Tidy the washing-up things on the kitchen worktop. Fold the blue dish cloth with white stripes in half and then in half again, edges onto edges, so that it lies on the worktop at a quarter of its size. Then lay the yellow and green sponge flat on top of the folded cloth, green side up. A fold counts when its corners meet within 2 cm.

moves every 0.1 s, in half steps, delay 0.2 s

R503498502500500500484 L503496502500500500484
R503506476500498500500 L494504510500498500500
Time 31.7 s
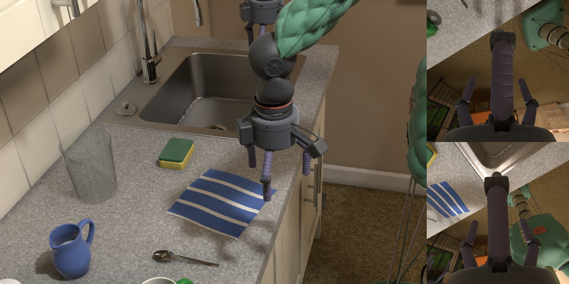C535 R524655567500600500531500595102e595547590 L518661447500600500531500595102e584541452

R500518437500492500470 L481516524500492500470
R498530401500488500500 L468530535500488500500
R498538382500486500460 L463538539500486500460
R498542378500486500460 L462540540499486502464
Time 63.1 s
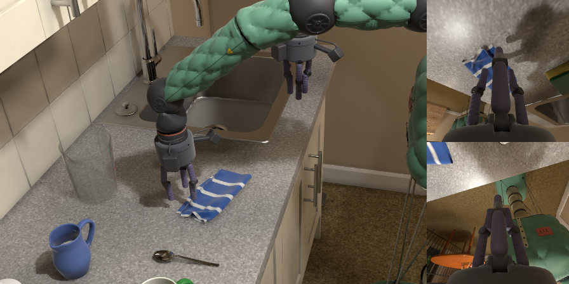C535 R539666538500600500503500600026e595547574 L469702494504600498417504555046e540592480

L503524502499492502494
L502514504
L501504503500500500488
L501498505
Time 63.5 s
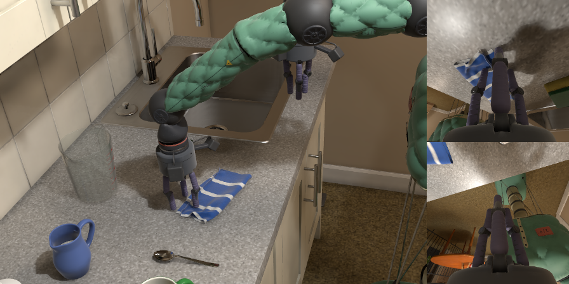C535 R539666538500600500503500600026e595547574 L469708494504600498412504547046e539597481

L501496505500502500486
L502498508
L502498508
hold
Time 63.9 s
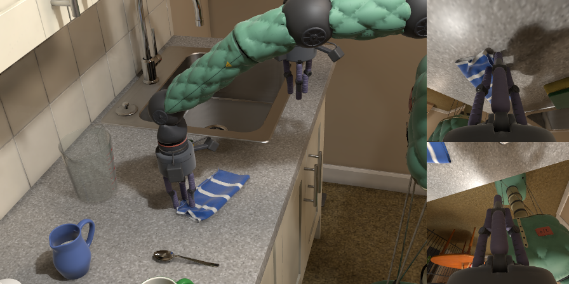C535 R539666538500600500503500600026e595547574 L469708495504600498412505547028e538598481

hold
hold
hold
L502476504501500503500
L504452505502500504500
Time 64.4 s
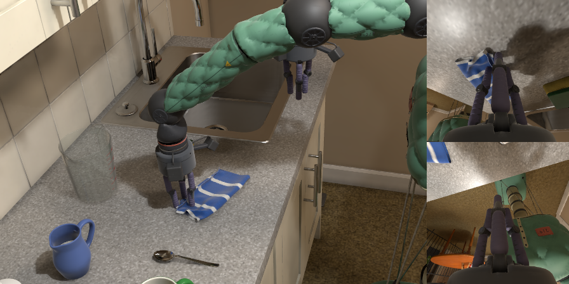C535 R539666538500600500503500600026e595547574 L469709495504600498412505548028e538598482

L509428512503498506500
L513418517503498506500
L514438515
L510464511
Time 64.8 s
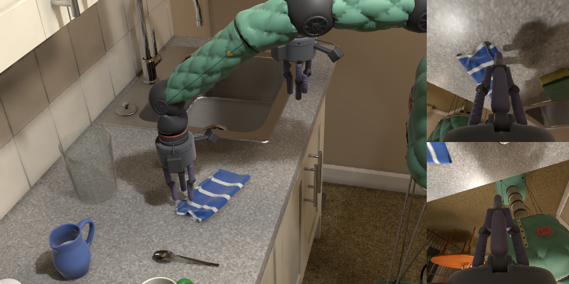C535 R539666538500600500503500600026e595547574 L469702496502600499412502547028e540593481

hold
hold
hold
hold
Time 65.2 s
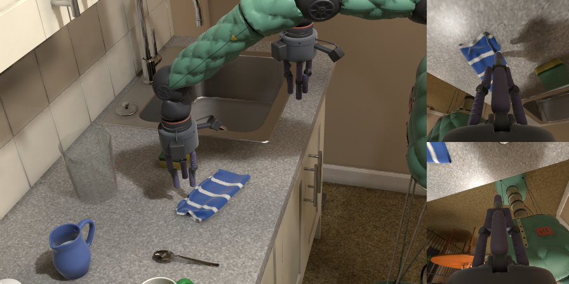C535 R539666538500600500503500600025e595547574 L471696498500600500412501547028e542586481

L505494475502488501505
L506492450500474500511
L508494428500462500500
L510500424500456500500e499496458
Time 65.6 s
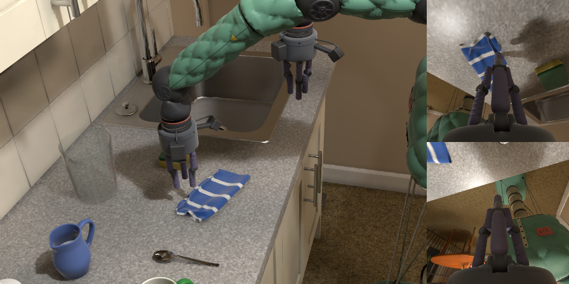C535 R539666538500600500503500600026e595547574 L471696496500600500410500544028e542586480

L509518433500456500500e494512464
L507536449499458502500
L505552468500470500500
L503552483
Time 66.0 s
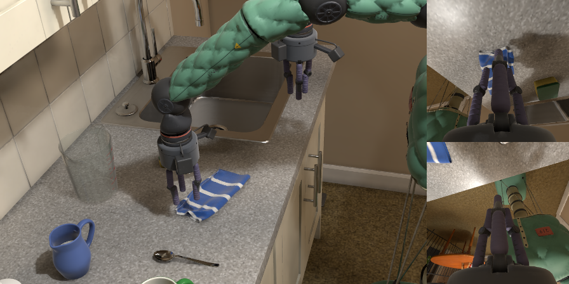C535 R539666538500600500503500600026e595547574 L471696485500600500403500525039e542584473

L504546493
L504536498499498502505
L503522499
L500508500499500502510
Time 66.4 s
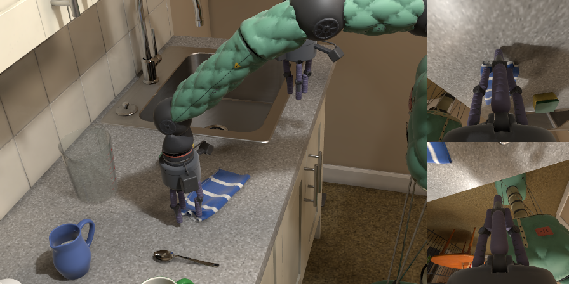C535 R539666538500600500503500600025e595547574 L472705481501600500401501512039e541590471

L499500502
L499500502500500500506
L499498502
hold
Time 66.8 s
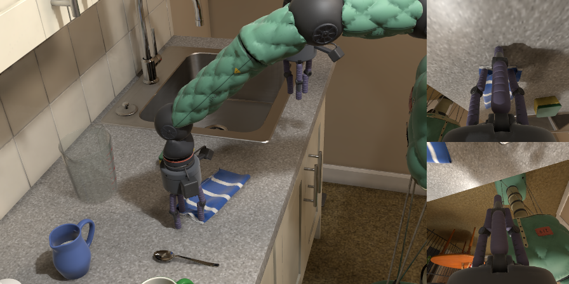C535 R539666538500600500503500600025e595547574 L471708481500600500401500511051e540593472

L500498500
hold
hold
hold
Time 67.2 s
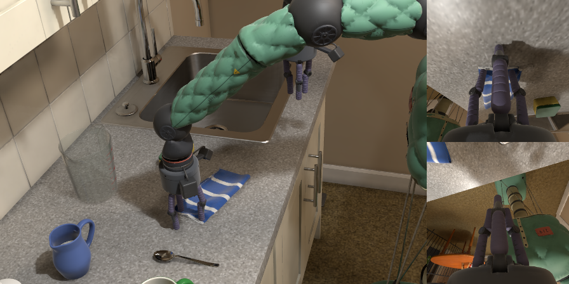C535 R539666538500600500503500600026e595547574 L471708481500600500401500511054e540593472

hold
L506474506
L512450514
L526428534499500502500
L544422556497500501495
L559432577497498501500
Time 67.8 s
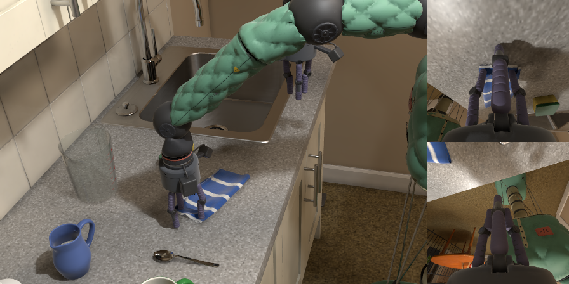C535 R539666538500600500503500600025e595547574 L471706481500600500401500511054e541591472

L566446588496498502500
L571464596496496502500
L575474598
L575484600497496501500
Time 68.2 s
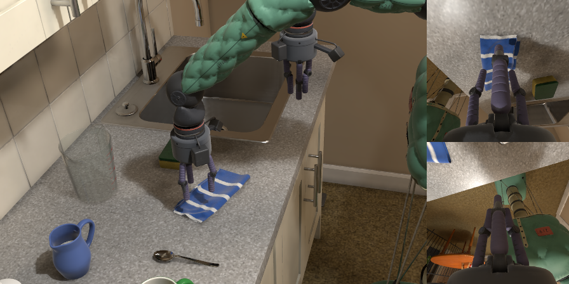C535 R539666538500600500503500600025e595547574 L477696490499600499401499511054e545578475

L577490601497496501489
L577500601496496502500
L573504597
L554506569
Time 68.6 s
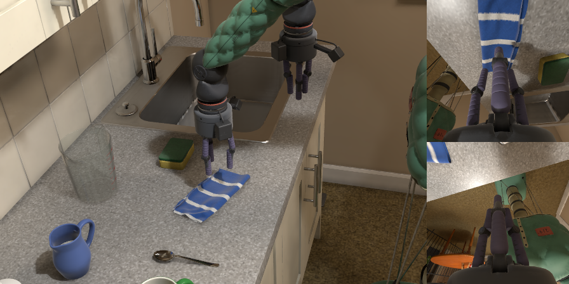C535 R539666538500600500503500600026e595547574 L491692508498600497400498508042e549570483

hold
hold
hold
hold
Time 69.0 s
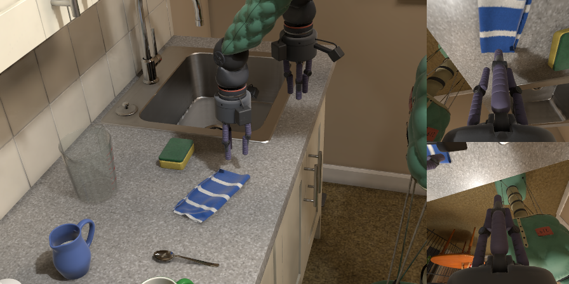C535 R539666538500600500503500600025e595547574 L500693521497600495400497507038e551568489

hold
L500524500
L496550500500502500500
L497570498
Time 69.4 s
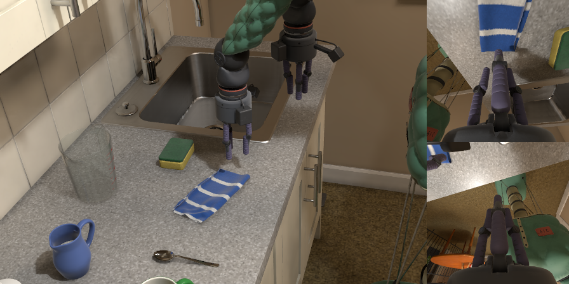C535 R539666538500600500503500600025e595547574 L500694521497600496400497507038e551568490

L498570499500504500500
L502556501
L503542502
L503522502502502501500
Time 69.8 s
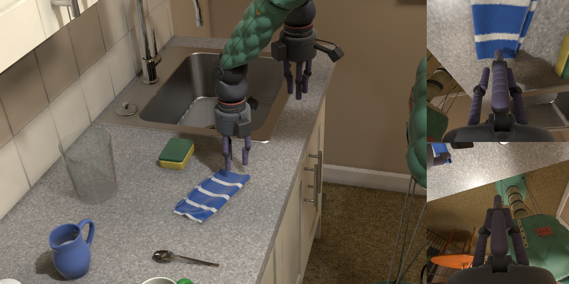C535 R539666538500600500503500600025e595547574 L499703521498600496400498508038e548575491

hold
hold
hold
L503502499498500499494
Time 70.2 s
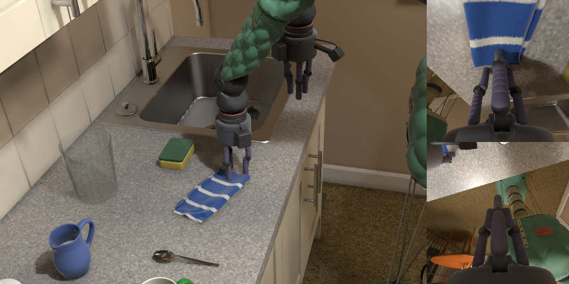C535 R539666538500600500503500600025e595547574 L499709521497600496400498510038e546579491

L501502498498500499488
hold
L499502495499500502482
L498502492
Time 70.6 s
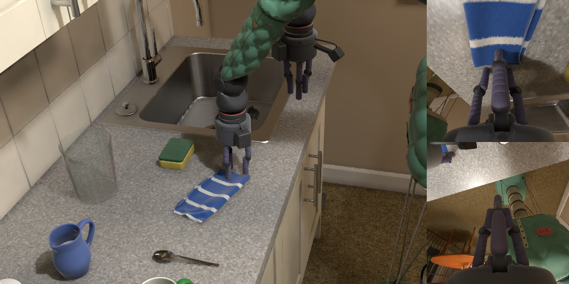C535 R539666538500600500503500600026e595547574 L499709521498600496400498510038e546580491

L499500490499500502490
L500500493497500501495
L498500492
L500500496497500501500
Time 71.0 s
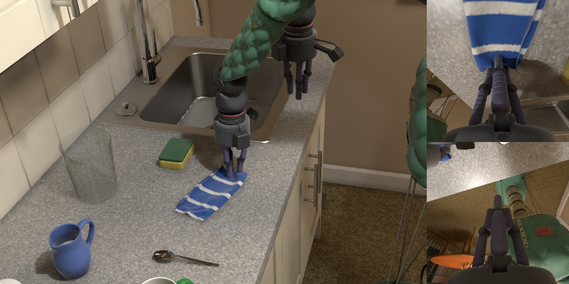C535 R539666538500600500503500600026e595547574 L498709520497600496401497510018e546580491

L502500497
hold
L503500499
hold
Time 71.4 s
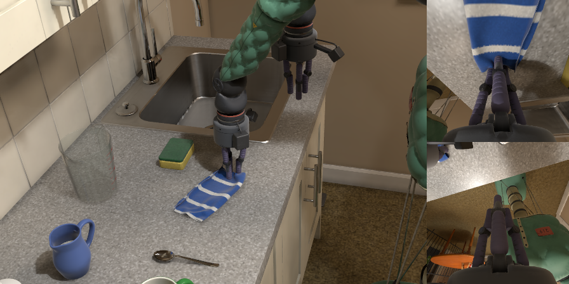C535 R539666538500600500503500600026e595547574 L497709519496600495401497510015e546580490

hold
L502500497500500500493
L499500495500500500492
L498500492500500500492
L498500492
L499500495
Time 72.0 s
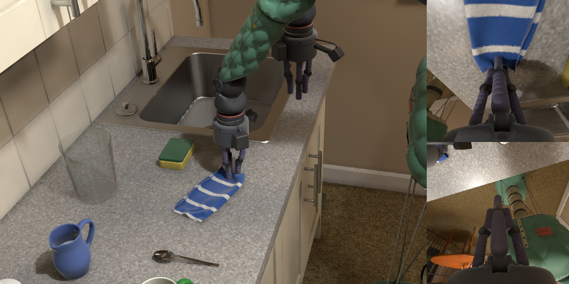C535 R539666538500600500503500600026e595547574 L497709518496600495401497510011e546580490

hold
hold
L503496499
L503484499501500498500
L501466498504500498500
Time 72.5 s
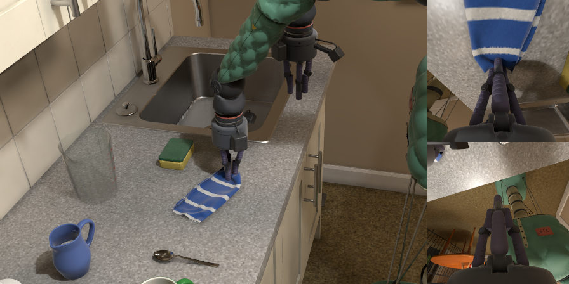C535 R539666538500600500503500600026e595547574 L496709517496600495401497510008e546580490

L499448495506500497500
L494436490506500497500
L490430482506500494500
L487434478506500494500
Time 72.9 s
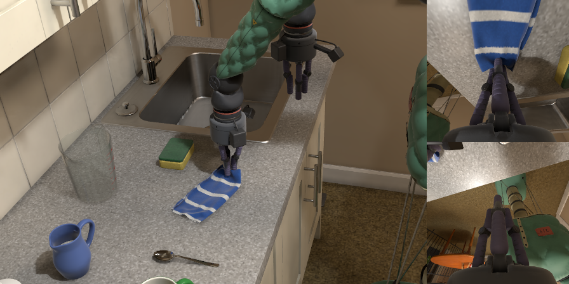C535 R539666538500600500503500600026e595547574 L496704517497600497401498510006e547577488

L489450484
L496472491
hold
hold
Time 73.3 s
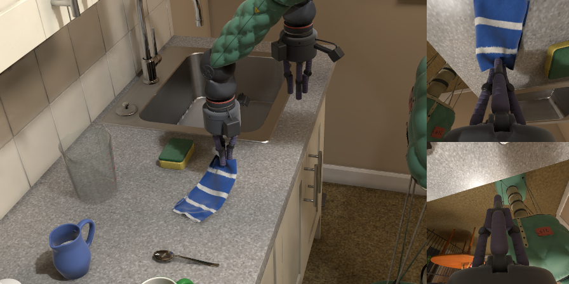C535 R539666538500600500503500600026e595547574 L494695513500600500400500510006e549571485

hold
L483492478505500496500
L462488454511502493500
L445490435516502489500
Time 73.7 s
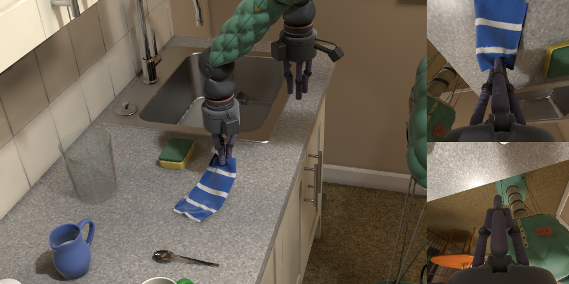C535 R539666538500600500503500600026e595547574 L494694513500600500400500510006e549571484

L442496429519502488500
L444508430517502487500
L446518431517502487500
L452532437516502489500
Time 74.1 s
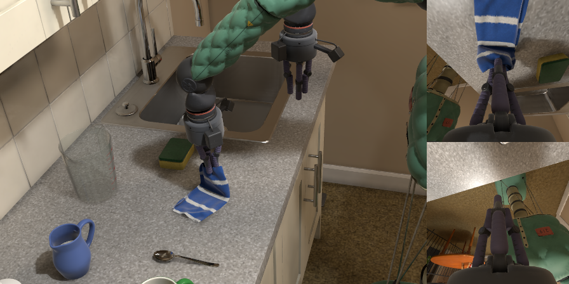C535 R539666538500600500503500600025e595547574 L485693503507599508401506511006e546575479

L457542442516502489500
L466550455514502492500
L476548465
L488534481
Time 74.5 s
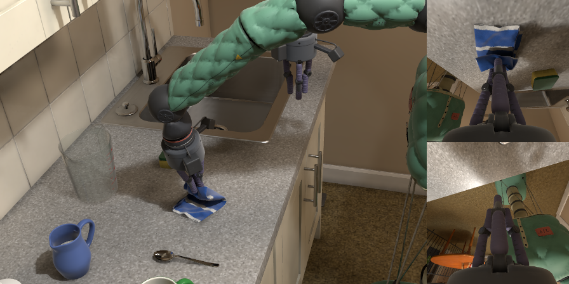C535 R539666538500600500503500600026e595547574 L477699492514597518402512513006e541588473

hold
L501502498500500500500
hold
hold
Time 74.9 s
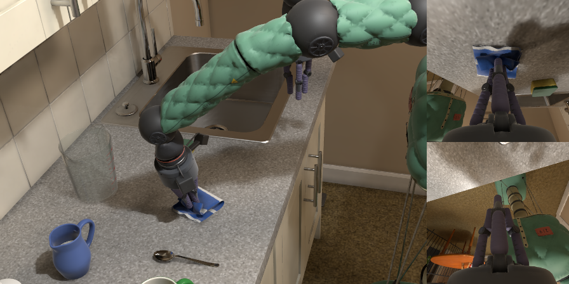C535 R539666538500600500503500600025e595547574 L474705489516597520402513514006e539598472

hold
hold
hold
hold
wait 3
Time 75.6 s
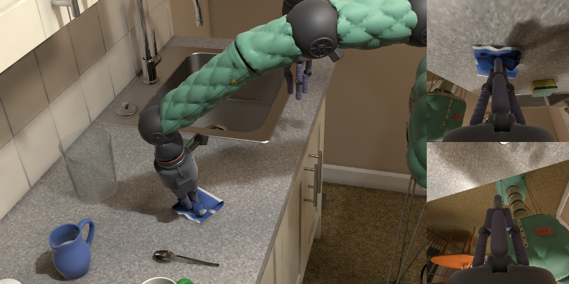C535 R539666538500600500503500600026e595547574 L474705489516597520402513514006e539599472

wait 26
L504496498
L506494494
L507494492
L508492491
hold
hold
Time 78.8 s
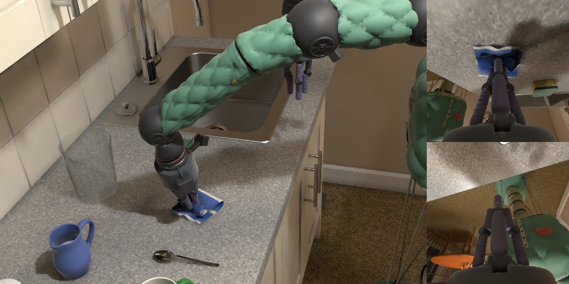C535 R539666538500600500503500600026e595547574 L474705488516597520402513514006e539598471

hold
hold
L503496502500500500526
hold
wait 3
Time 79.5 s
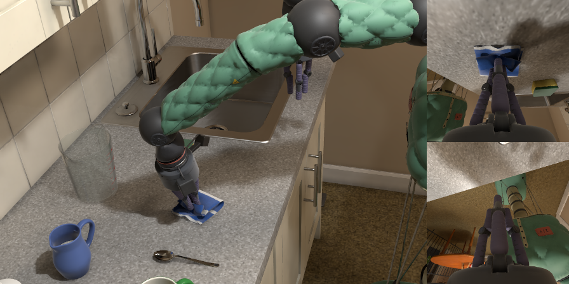C535 R539666538500600500503500600026e595547574 L475704487516597520402513514006e539598471

hold
hold
hold
L497498494494500506500
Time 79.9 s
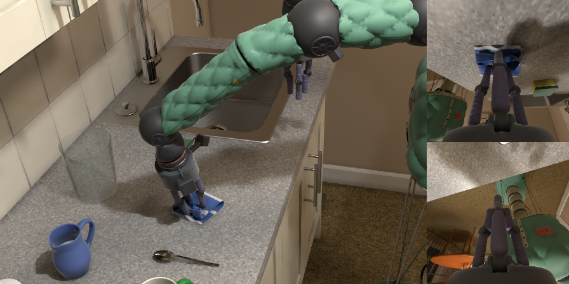C535 R539666538500600500503500600026e595547574 L475704487516597521402513514032e539598471

L486498480483500513500
L476500470472500520500
L473500463466500526500
L473484470470500524500
L479452485
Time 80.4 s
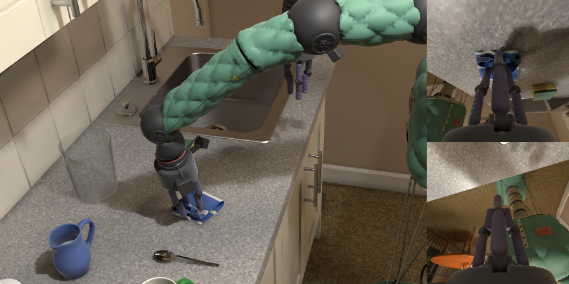C535 R539666538500600500503500600026e595547574 L472705484511599513401509513032e540596471

L485428517490506508500
L491420555496518502500
L494430592499530502516
L493444614500538500500
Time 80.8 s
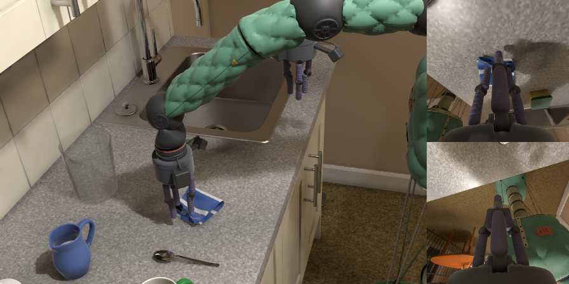C535 R539666538500600500503500600026e595547574 L468700481501600501401500513032e541590472

L495460627500540500529
L493472630500540500500
L494478631500540500540
L493484633500540500537
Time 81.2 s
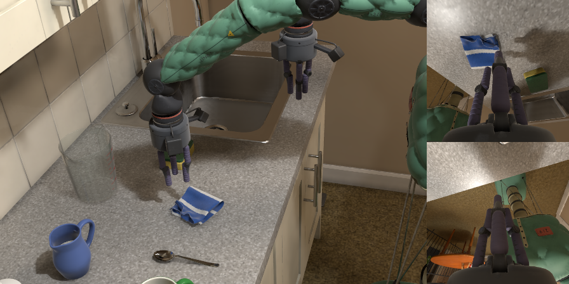C535 R539666538500600500503500600025e595547574 L467691495500600500404500528032e541585481

L493490633500540500535
L491496634500540500500
L491502634502540501512
L492510632502540501500
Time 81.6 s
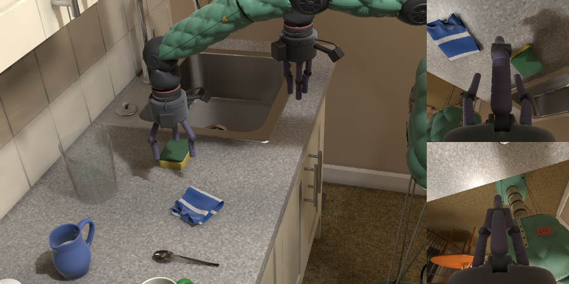C535 R539666538500600500503500600026e595547574 L465688519500600500415501552088e540588494

L496510609502532501500
L499506569500520500500
L501500531
hold
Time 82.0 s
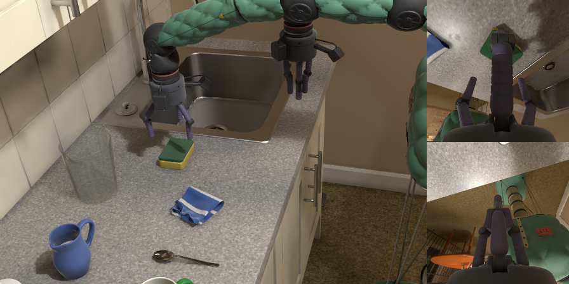C535 R539666538500600500503500600026e595547574 L463689540501600500428500570100e539598508

hold
hold
hold
hold
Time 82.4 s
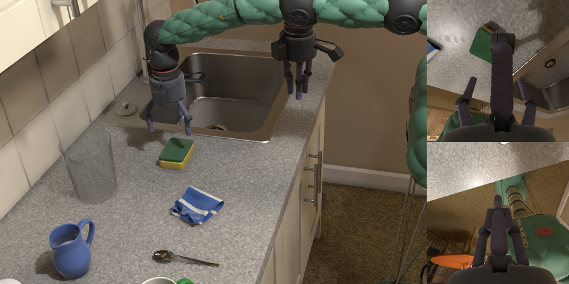C535 R539666538500600500503500600026e595547574 L462690544501600500431501572100e539601512

hold
L505496499
hold
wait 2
R517496526 L506524497
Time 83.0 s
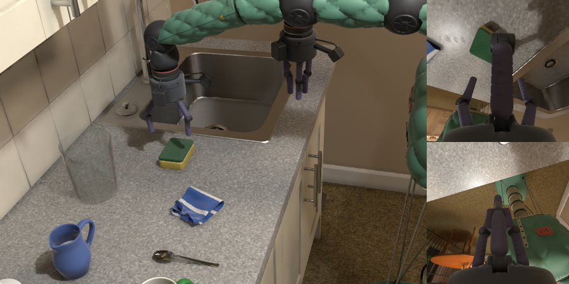C535 R539666538500600500503500600026e595547574 L462690544501600500431500572100e539601511

R531496553 L508550495
R541498576 L510570494500502500500
R545498578 L507572500
R534498557 L505564499
L504556498
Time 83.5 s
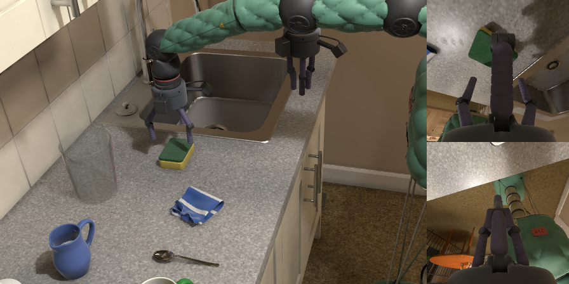C535 R542666544500600500503500600025e598545579 L463697543501600500431501572100e539605511

L504536498
R503496502
hold
L504496500499500502462
